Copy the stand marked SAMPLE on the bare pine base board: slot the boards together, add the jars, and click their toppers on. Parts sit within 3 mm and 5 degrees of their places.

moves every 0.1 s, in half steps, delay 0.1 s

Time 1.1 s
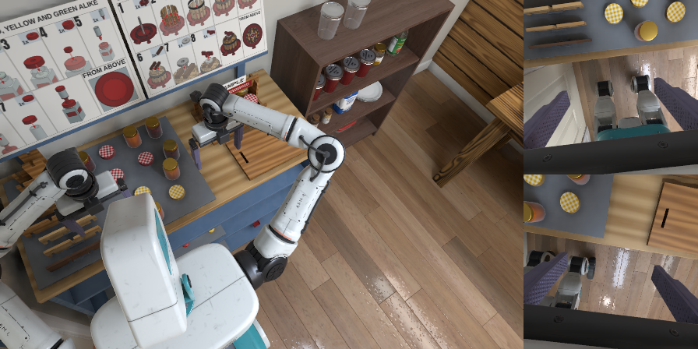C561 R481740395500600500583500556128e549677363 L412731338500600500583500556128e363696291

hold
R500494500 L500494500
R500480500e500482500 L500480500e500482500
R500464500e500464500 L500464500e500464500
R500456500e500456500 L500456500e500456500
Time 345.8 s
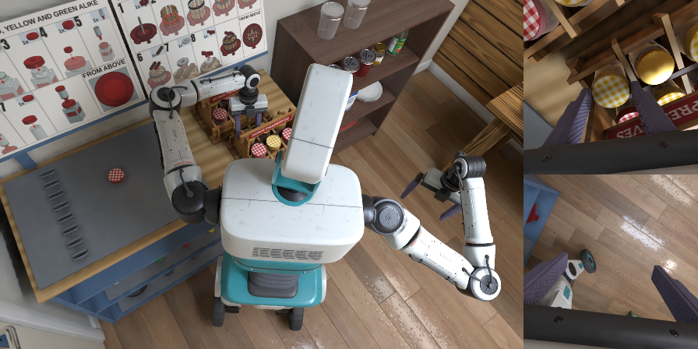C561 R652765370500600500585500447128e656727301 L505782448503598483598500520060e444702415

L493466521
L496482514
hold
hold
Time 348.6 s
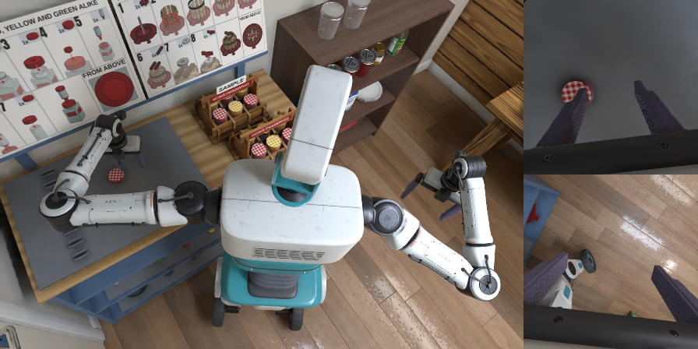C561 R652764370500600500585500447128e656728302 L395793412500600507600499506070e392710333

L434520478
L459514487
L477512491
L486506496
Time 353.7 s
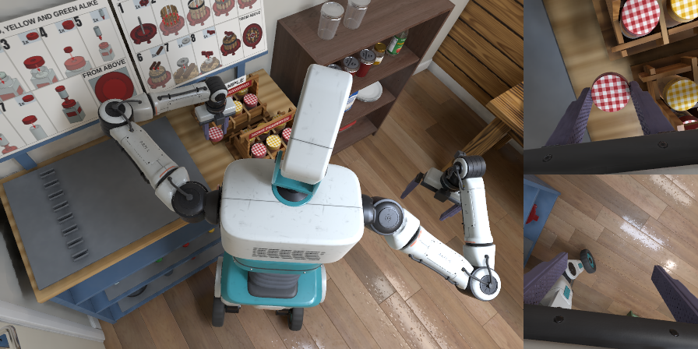C561 R652764370500600500585500447128e656727301 L479777444496600506589501545057e422698402

L589498549502490500500
L589500549502492498500
L589500549502494498500
L590506539502494498500e588504535
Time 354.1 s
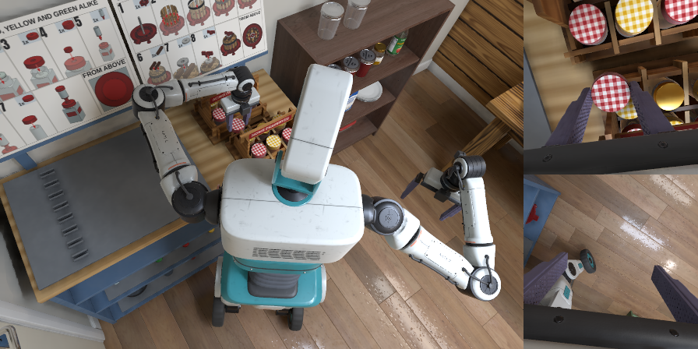C561 R652765370500600500585500447128e656727301 L499776455495600506586501552057e442698414

L589512527
L569512513502498500500
L542510501
L523506497
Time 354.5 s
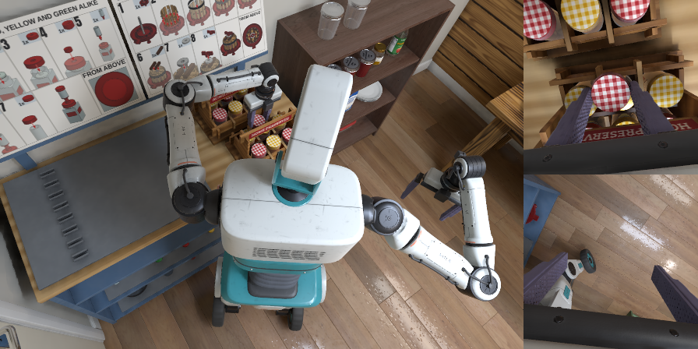C561 R652765370500600500585500447128e656728301 L516778460494600506584502554057e456700418

L514504498
L508502499
hold
hold
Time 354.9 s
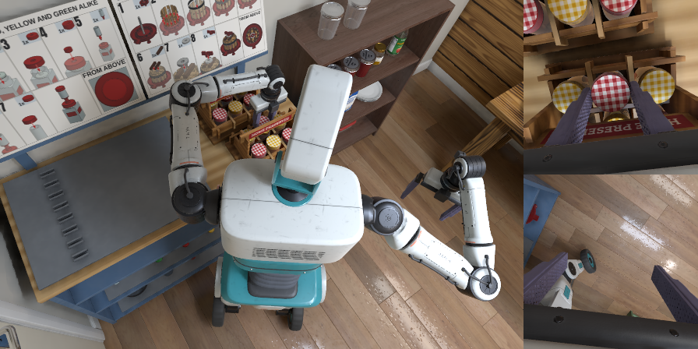C561 R652765370500600500585500447128e656728301 L519779459495600506584501554057e458700418

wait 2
L500500498
L502504496
L505506495
L505508493
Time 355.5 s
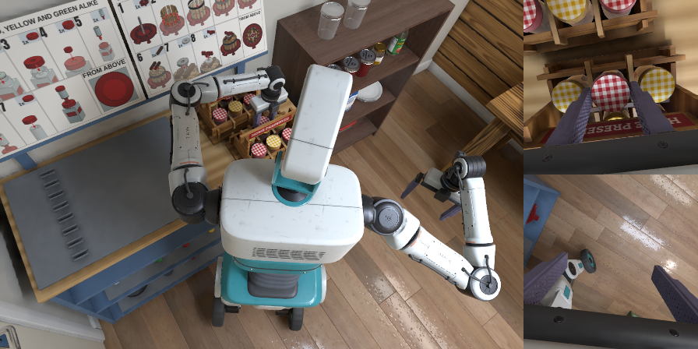C561 R652765370500600500585500447128e656728301 L519780458495600506584501554057e458701418

L503508494
L502510496
L500512498
L500510500
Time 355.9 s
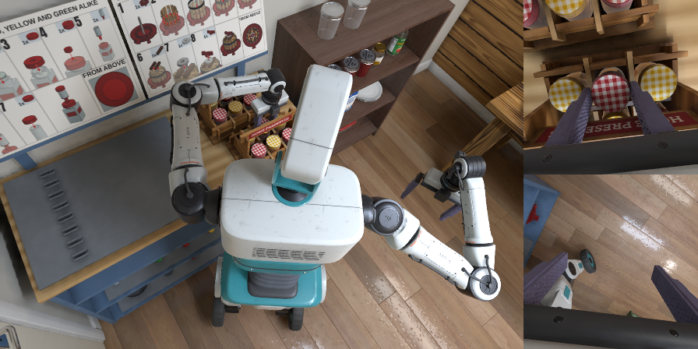C561 R652765370500600500585500447128e656728301 L520782457495600506584501554057e458702418

L500508502
L500506500
L500506500
L498506500
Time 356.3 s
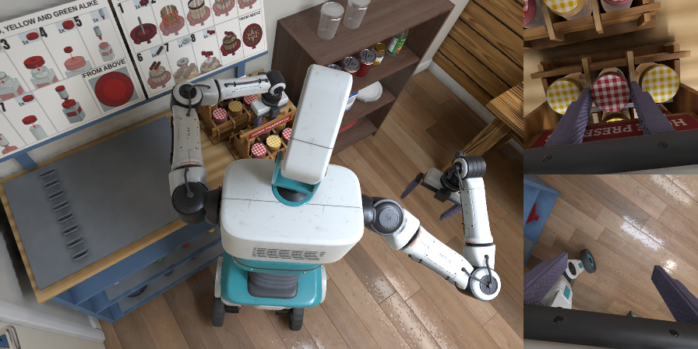C561 R652765370500600500585500447128e656728301 L520783458495600506584501554057e458703418

L498508500
L500508500
L500508500
L500506500
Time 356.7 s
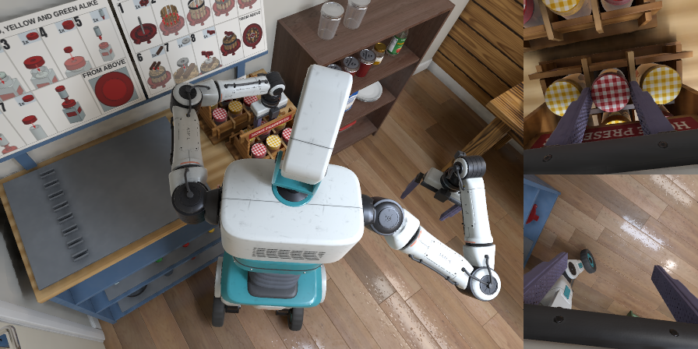C561 R652765370500600500585500447128e656728301 L520785458495600506584501554057e458703418

L500506500
L500506500
L500506500
hold
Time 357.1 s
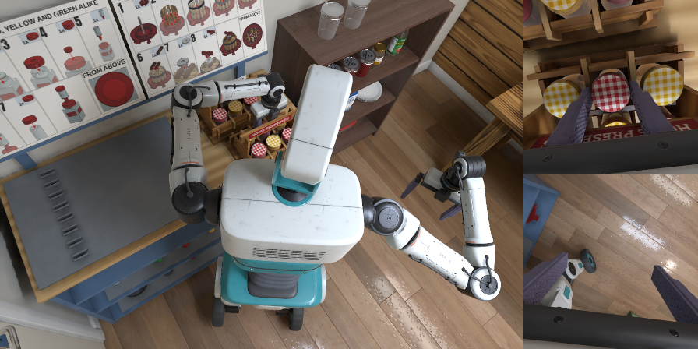C561 R652765370500600500585500447128e656728301 L520786458495600506584501554057e458704418

hold
hold
L500498500
L498492500
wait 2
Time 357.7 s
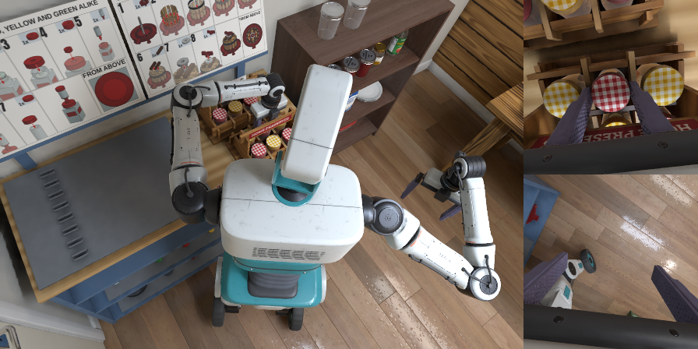C561 R652765370500600500585500447128e656728301 L519786458495600506584501554057e458704418

hold
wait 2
L502498500
L504500500
hold
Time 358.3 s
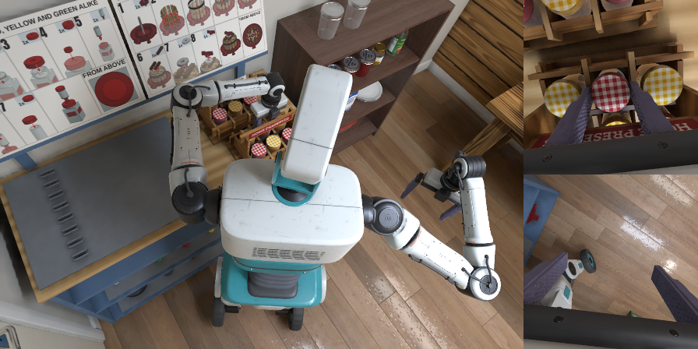C561 R652765370500600500585500447128e656728301 L520786458495600506584501554057e458704418

L500502500
L500502500
L500502500e502494500
L500502500
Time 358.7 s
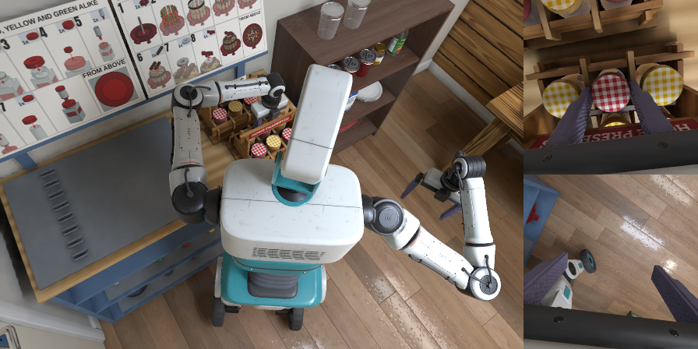C561 R652764370500600500585500447128e656727301 L520786458495600506584501554057e459704418

hold
L500504500
hold
hold
L500500500
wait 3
L500500500500500500514
L500500500500500500504
L500494500
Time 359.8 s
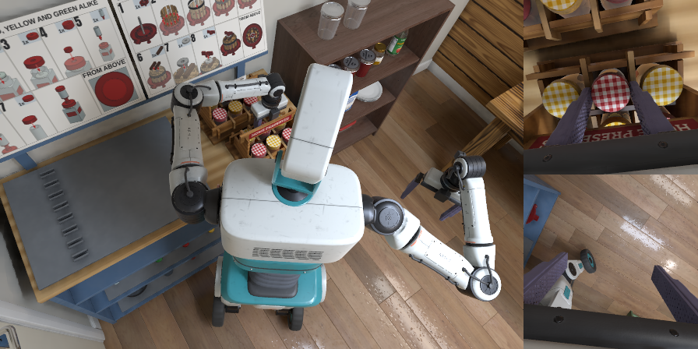C561 R652765370500600500585500447128e656727301 L520786458495600506584501554057e459703418

L500478498
L500466500
L497460506
L491462511498500498504
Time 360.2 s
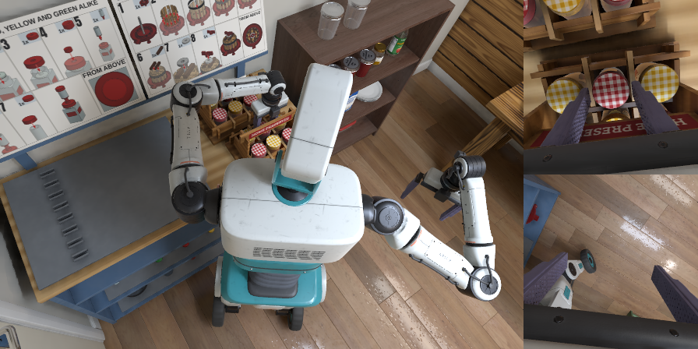C561 R652765370500600500585500447128e656727301 L520781458495600506584501554061e458700418

L486466516493500495500
L480464518487500490513
L474450517480500485500
L472442513478500485506
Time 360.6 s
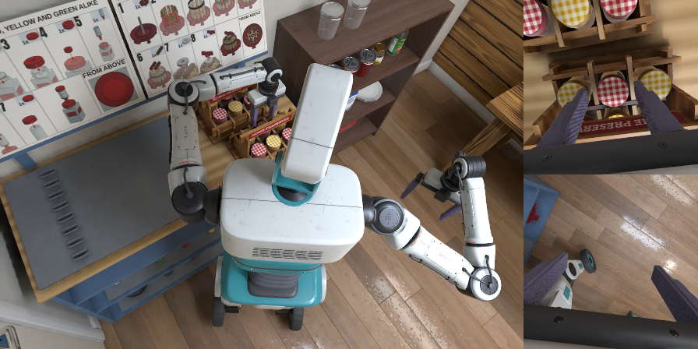C561 R652765370500600500585500447128e656727301 L516772461500600499584500554074e455699418

L479452506481500488500
L488468501487500492500
hold
L500496500
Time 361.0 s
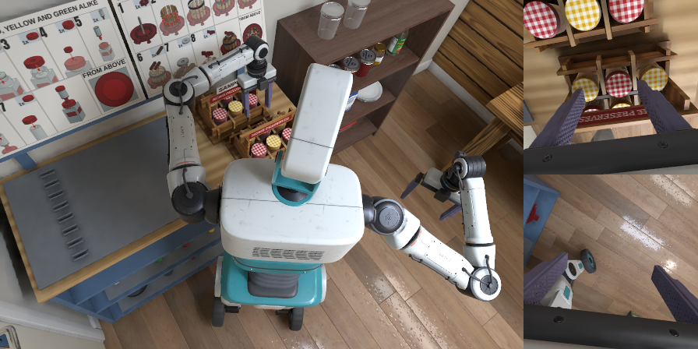C561 R652765370500600500585500447128e656727301 L512763462509599487584500554080e454698417

L500500500
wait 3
L500502502
hold
hold
